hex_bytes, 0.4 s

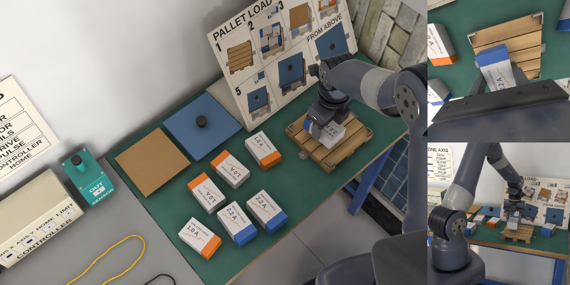R 204 1032 612, 0 100 -1, 75 1 66, 54. Camera 1108, -6 87 49, 100 7 0

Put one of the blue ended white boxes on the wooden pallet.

8CCB3183A8107FF8869A1
